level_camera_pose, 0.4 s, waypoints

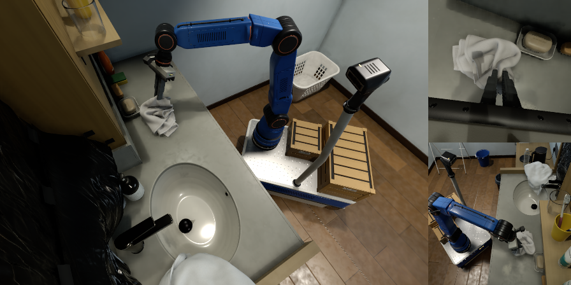R -245 759 701, -26 93 -25, -66 1 75, 11. Camera 1691, 2 86 51, 100 -3 0
R439690425474593475434501575011

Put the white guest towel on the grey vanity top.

R435702431474594478435500576051
